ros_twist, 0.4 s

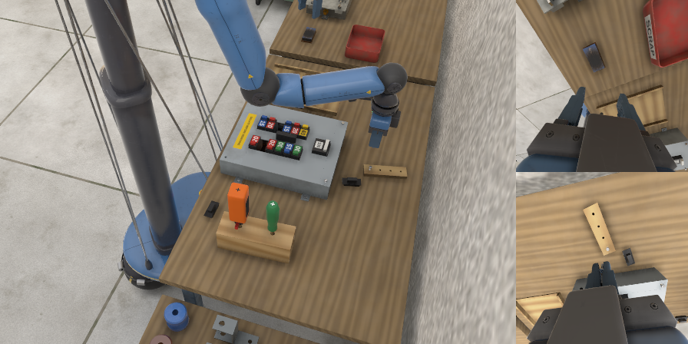R 477 -368 115, 1 -1 -100, -64 -77 0, 8. L 554 217 166, 0 0 -100, 29 -96 0, 60. Base. Camera -172 -1092 1102, 24 58 -78, 93 -38 0

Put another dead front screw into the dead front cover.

right_twist: {linear: {x: -0.132, y: 0.186, z: 0.022}, angular: {x: 0.00, y: 0.00, z: 0.00}}
right_gripper: {position: 0.000}
left_twist: {linear: {x: 0.000, y: 0.000, z: 0.000}, angular: {x: 0.00, y: 0.00, z: 0.00}}
left_gripper: {position: 0.060}
cmd_vel: {linear: {x: 0.000, y: 0.000}, angular: {z: 0.000}}
